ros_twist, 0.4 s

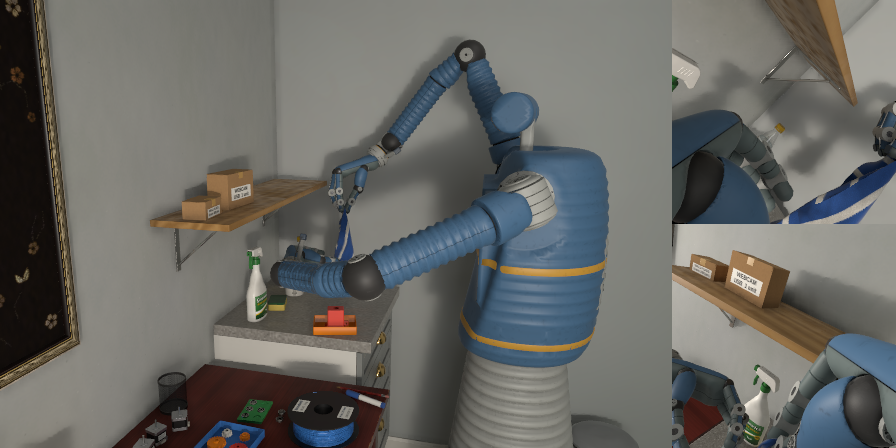R 635 -222 1273, 10 29 -95, 92 34 20, 0, tips 27 65 199, 37 86 201, 7 82 200, -22 81 193. L 667 -81 1107, -56 -80 -21, -82 57 0, 57, tips 26 -33 198, 37 -116 199, 7 -116 199, -22 -117 193. Camera 128 1709 1637, 26 -94 -21, -96 -27 0

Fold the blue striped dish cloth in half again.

right_twist: {linear: {x: 0.000, y: 0.000, z: 0.000}, angular: {x: 0.00, y: 0.00, z: 0.00}}
right_gripper: {position: 0.000}
right_thumb: {thumb_x: 0.000, thumb_y: 0.000, thumb_z: 0.000}
right_index: {index_x: 0.000, index_y: 0.000, index_z: 0.000}
right_middle: {middle_x: 0.000, middle_y: 0.000, middle_z: 0.000}
right_ring: {ring_x: 0.000, ring_y: 0.000, ring_z: 0.000}
left_twist: {linear: {x: 0.000, y: 0.000, z: 0.000}, angular: {x: 0.00, y: 0.00, z: 0.00}}
left_gripper: {position: 0.057}
left_thumb: {thumb_x: 0.000, thumb_y: 0.000, thumb_z: 0.000}
left_index: {index_x: 0.000, index_y: 0.000, index_z: 0.000}
left_middle: {middle_x: 0.000, middle_y: 0.000, middle_z: 0.000}
left_ring: {ring_x: 0.000, ring_y: 0.000, ring_z: 0.000}
